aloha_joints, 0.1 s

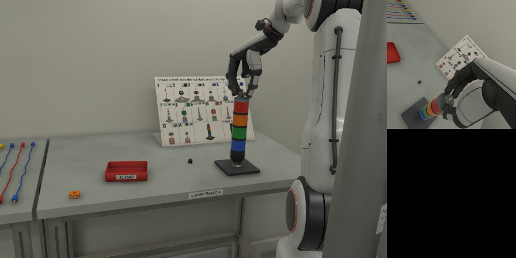R joints 40 10 83 8 74 -74, 582 -296 275, -1 1 -100, 100 9 -1, 28, tips 21 42 176, 34 92 178, 9 92 178, -14 59 87, -31 56 78. Torso joints 389. Camera -215 487 461, 77 -57 -28, -58 -81 4
[0.700, 0.178, 1.446, 0.142, 1.291, -1.285, 0.21, 0.021, 0.042, 0.176, 0.034, 0.092, 0.178, 0.009, 0.092, 0.178, -0.014, 0.059, 0.087, -0.031, 0.056, 0.078, 0.389]

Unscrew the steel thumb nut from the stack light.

[0.647, 0.092, 1.550, 0.052, 1.090, -0.896, 0.21, 0.021, 0.041, 0.177, 0.034, 0.091, 0.178, 0.009, 0.092, 0.178, -0.014, 0.059, 0.090, -0.030, 0.055, 0.084, 0.389]
